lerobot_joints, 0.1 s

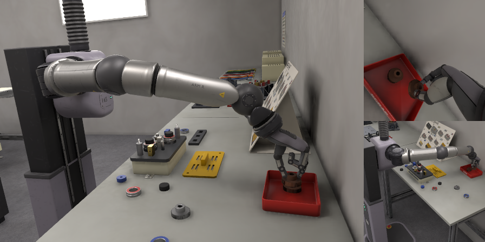R joints 97 31 58 47 -74 -38 12, 703 -237 73, 0 0 -100, 100 6 0, 9, tips 13 24 104, 13 53 105, 6 38 52, -8 36 47. Torso joints 780. Base. Camera 653 -905 380, -28 93 -25, 96 27 -8
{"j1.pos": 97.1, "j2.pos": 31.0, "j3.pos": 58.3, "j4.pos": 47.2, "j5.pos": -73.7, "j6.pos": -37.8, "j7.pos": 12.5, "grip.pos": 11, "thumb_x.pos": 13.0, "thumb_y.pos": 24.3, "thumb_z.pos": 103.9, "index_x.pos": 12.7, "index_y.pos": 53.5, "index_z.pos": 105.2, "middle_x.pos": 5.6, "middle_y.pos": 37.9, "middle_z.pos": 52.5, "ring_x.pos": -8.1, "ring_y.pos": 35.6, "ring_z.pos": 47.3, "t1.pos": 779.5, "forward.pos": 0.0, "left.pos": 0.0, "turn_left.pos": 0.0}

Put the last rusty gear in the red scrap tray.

{"j1.pos": 96.2, "j2.pos": 31.0, "j3.pos": 58.1, "j4.pos": 47.0, "j5.pos": -73.7, "j6.pos": -37.0, "j7.pos": 12.5, "grip.pos": 0, "thumb_x.pos": 13.8, "thumb_y.pos": 32.8, "thumb_z.pos": 101.5, "index_x.pos": 14.6, "index_y.pos": 43.1, "index_z.pos": 102.4, "middle_x.pos": 5.6, "middle_y.pos": 37.4, "middle_z.pos": 53.2, "ring_x.pos": -8.1, "ring_y.pos": 35.1, "ring_z.pos": 47.7, "t1.pos": 779.5, "forward.pos": 0.1, "left.pos": -0.1, "turn_left.pos": 0.0}
